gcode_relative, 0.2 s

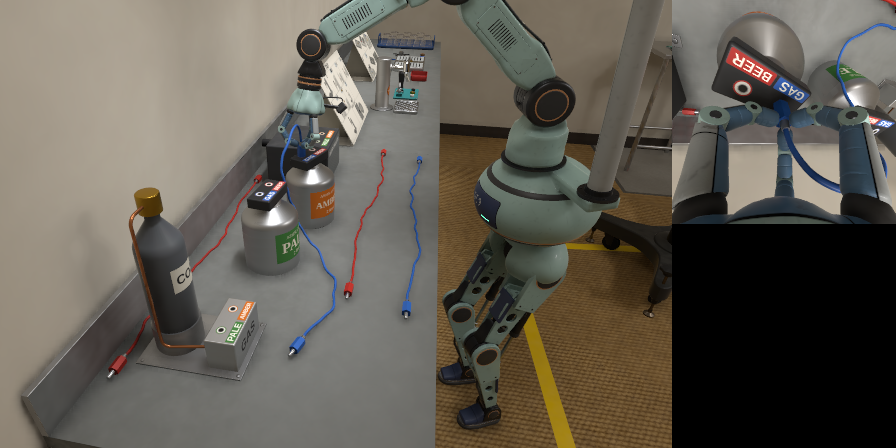R 603 -55 1041, 17 16 -97, 54 81 23, 14, tips 0 -15 131, 12 8 130, -12 8 131. Base. Camera 687 1077 1516, -13 -84 -53, -99 15 1

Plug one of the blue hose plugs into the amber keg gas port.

G91 G1 X-0.2 Y0.0 Z5.0 A0.0 B0.0 C0.0 S0.3
M100 (thumb) 0.0 -3.2 2.0
M100 (index) 5.9 4.2 5.4
M100 (middle) -5.2 4.2 4.6
